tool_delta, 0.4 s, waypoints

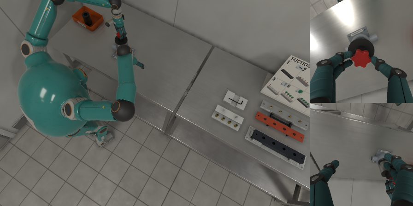R -94 951 637, 9 94 34, -96 -1 28, 108, tips 0 -63 145, 12 62 146, -12 62 146. L -190 980 896, -1 100 0, -55 0 84, 43, tips 0 31 146, 12 -29 147, -12 -29 147. Base. Camera 2088, 4 92 38, 100 -4 0

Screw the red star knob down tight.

R500500500500500500501t500499500i500501500m500500500 L500500500500500500479t500467486i500524492m500524492 B500500500
